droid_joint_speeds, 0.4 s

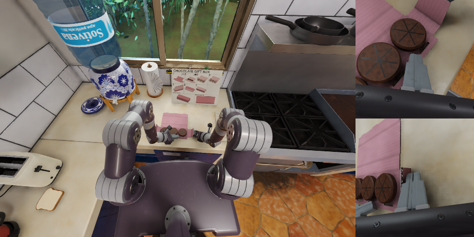R joints 13 35 82 66 137 51 38, 431 -152 22, 63 40 -66, 3 -87 -50, 0. L joints -9 55 46 87 128 54 -9, 396 -11 21, 29 -69 -66, -92 -39 0, 0. Torso joints 893. Base. Camera 12 -5 856, 55 -2 -83, -4 -100 0

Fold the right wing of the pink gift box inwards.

[-0.06, -0.06, 0.01, 0.04, 0.05, -0.01, 0.01, 0.95, 0.00, 0.00, 0.00, 0.00, 0.00, 0.00, 0.00, 1.00, 0.000, 0.000, 0.000, 0.000]
